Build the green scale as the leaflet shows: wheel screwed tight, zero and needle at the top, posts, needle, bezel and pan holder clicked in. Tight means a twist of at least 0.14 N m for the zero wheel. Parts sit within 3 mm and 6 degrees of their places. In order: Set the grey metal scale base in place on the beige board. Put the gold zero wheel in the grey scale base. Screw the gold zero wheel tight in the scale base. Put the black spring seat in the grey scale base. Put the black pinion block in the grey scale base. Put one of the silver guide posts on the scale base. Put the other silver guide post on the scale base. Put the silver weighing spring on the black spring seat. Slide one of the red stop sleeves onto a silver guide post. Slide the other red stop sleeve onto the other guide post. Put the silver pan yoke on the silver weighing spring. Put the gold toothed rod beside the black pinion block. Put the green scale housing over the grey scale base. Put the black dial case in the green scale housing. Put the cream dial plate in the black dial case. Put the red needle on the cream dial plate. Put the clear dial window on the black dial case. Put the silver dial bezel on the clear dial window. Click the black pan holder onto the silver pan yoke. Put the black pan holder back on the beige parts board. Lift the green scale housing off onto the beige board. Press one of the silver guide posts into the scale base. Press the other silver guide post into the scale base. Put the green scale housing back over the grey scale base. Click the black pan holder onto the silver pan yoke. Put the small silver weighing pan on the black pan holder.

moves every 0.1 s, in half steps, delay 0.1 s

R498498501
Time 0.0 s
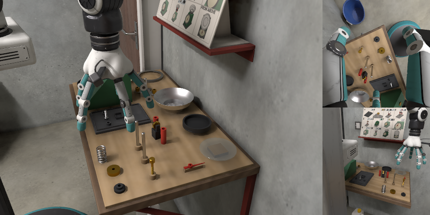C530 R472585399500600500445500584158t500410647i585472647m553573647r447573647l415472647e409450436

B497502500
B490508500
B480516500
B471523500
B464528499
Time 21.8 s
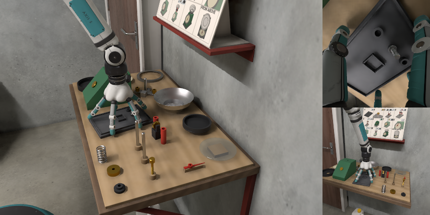C530 R461643483500600500536500407158t500408647i604467637m552568649r452576647l392466634e404495473

R499450498i506498495m501503499r498498500l495498496
R497460499t500501500i507497494m501504498r497499499
R497476499i506498495l494498495
R500490500i504498496
Ri503499498r498500500
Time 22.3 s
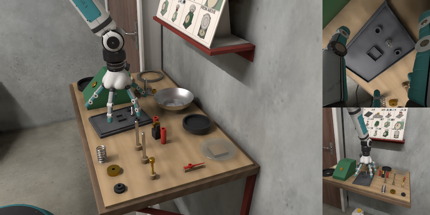C530 R461631483500600500536500407158t500410647i610465632m552571647r449573647l390464632e400487473

Rl499499499
hold
Ri496501504l503501502
Ri488504510l511504509
Ri479507515l520507514
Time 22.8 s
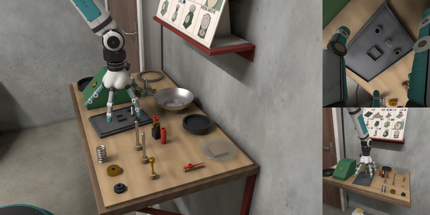C530 R461631483500600500536500407158t500410647i612464630m553572647r447573647l389464631e400487473

Ri477507514l522507513
Ri483505509l517505509
hold
hold
Ri499501500
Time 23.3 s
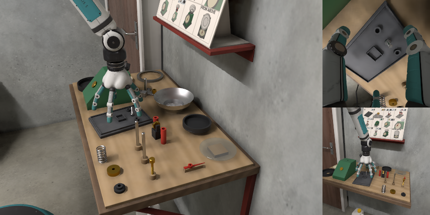C530 R461631483500600500536500407158t500410647i587471646m553572647r447573647l413472646e400487473

R497498495t500502500i498501500m499499500r501498500l502501500
R492492479499494498500t500506500i495502500m497496500r503495500l505502500
R485486456499486498500t500509500i492503500m495494500r505493500l508503500
R479488430502478499500t500510500i490503500m494492500r506492500l510503500
R478490410502472499500t500509500i490503500m494492500r506492500l510503500
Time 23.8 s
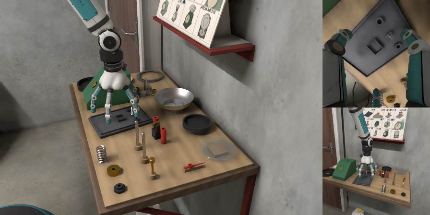C530 R459629476501600500543500410149t500417647i579475647m549567647r451567647l421474647e399485470

R480494401500470500500t500507500i490503500m494492500r506492500l510503500
R484494401497468499500t500506499i490503499m494492499r506492499l510503499
R487498402498468501500t500506500i490503500m494492500r506492500l511504500
R494498402498466501500t500506500i490503500m494492500r506492500l511504500
R500498404498466501500t500507500i490504500m494491500r506491500l511504500
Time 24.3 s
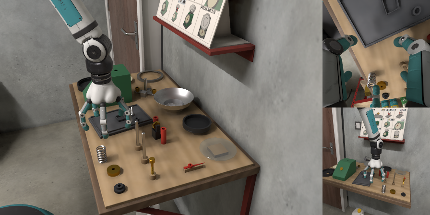C530 R455628450501600501567500426121t500429647i564479647m540554647r460555647l437479646e398481456

R504498409498466501500t500508500i489504500m494491500r507491500l511503500
R509500415498466501500t500508500i489504500m494491500r507491500l511503500
R514502420498466501500t500509500i489503500m493491500r507491500l511503500
R518504429498468501500t500509500i489503500m493491500r507491500l511504500
R521510438499468498500t500508500i489504500m493490500r507490500l511504500
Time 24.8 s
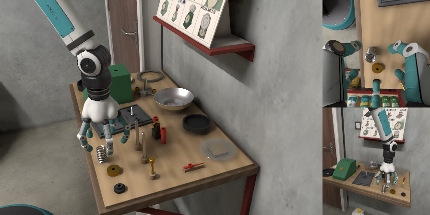C530 R458629426500600500587500451091t500441647i548484647m530542647r470542647l453484647e398485443

R524520450499468498500t500509500i488504500m493490500r507490500l511504500
R523530462500472500500t500510500i493502500m493491500r507491500l505502500
R515538477500482500500t500511500i495502500m497495500r503495500l505502500
R506538490499492498500t500511500i496501500m497497500r502497500l504501500
R499522498499496498500i499500500l501500500
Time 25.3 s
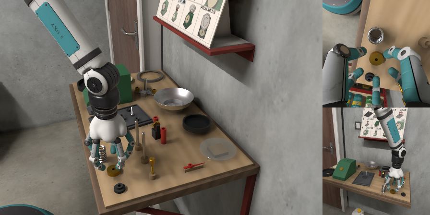C530 R464637415500600500596500473062t500456647i536488647m522530647r478530647l464489647e401495436

R498504501t500507498i489504496m493490496r507490496l511503497
Rt500502500i499500500m500499500r501499500l501500500
Rt500501500m501500500r500500499
Rt500507498i494502498m497495498r504495498l506502498
Rt500502500i502500500m501502500r498502500l498500500
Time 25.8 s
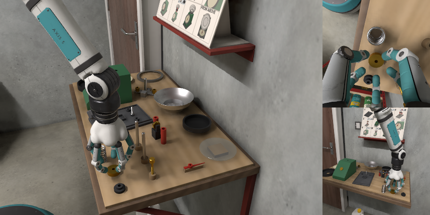C530 R464639415500600500597500474052t500463646i532489646m520526646r481526646l468490646e402497435

R496496502l498499501
Ri505498502r497505502
Rm502503501
Rl499500500
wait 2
R496510500
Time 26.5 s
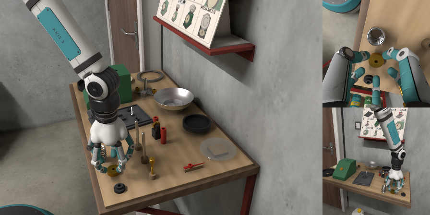C530 R464638415500600500597500474053t500465646i533489647m520528646r480528647l467489647e402497435

R497522499
R497526499
R498520501
R498510501
hold
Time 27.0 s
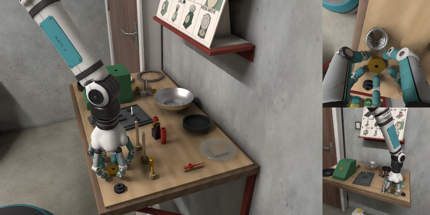C530 R464644415500600500597500474053t500465646i533489647m521528646r480528647l467489647e403501435

hold
hold
R496500500500502500500t500503500i496501500m498498500r502497500l503501500
Rt500504500i495502500m497496500r503496500l505501500
Rt500504500i495502500r503496500
Rt500504500i495502500m497496500r503496500l505502500
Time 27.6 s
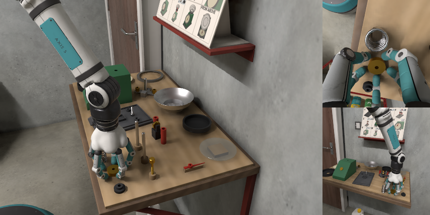C530 R464645415500600500596500473047t500468646i530490647m519526647r482526647l470490647e403502435

Rt500504500i495502500m497496500r503496500l505502500
Rt500504500i495502500m497496500r503496500l505502500
Rt500504500i494502500m497496500r503495500l505502500
Rt500504500i494502500m501500500r503495500l505502500
Rt500504500i499500499r500499499l501500499
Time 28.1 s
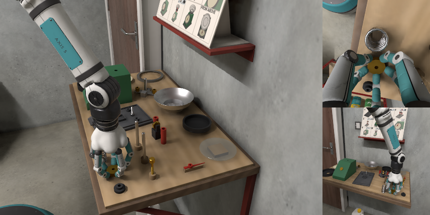C530 R464644415500600500596500473036t500474647i524492648m516522647r485521647l476492647e403502435

Rt500502499i494502497m496495498r503496498l505502498
Rt500506496i488504493m492490495r507490494l511504494
Rt500509495i483505491m489486492r510485491l516505492
R498494501500498500500
R500476504500492500500t500509496m491487493r510487492l515506492
R502452513500482500500
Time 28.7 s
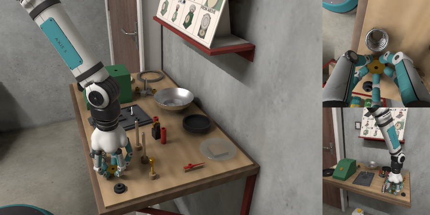C530 R464644415500600500597500475033t500476646i523493646m515521646r486519646l477492646e403502435

R503432534499464498500
R501426555499448498500
R499436574500442500500
R494452588500442500500
R491468594500446500500
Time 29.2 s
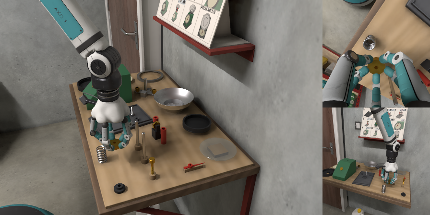C530 R465628429501600500599499516033t500476646i523492646m515520646r486520646l477492646e400489442

R491480598500450500500
R491488600500452500500
R496494600500454500500
R500496600500456500500
R507500599500458500500
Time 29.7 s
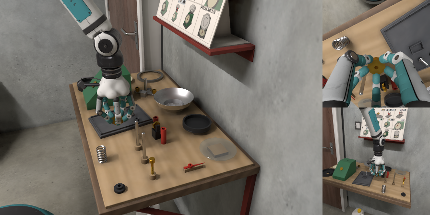C530 R464624456501600499581499559033t500476646i523492646m515520646r486520646l477492646e398482457

R511504599501458502500
R516506597501460502500
R519508593503460501500
R520510586503464501500r508487493
R517512565501472502500
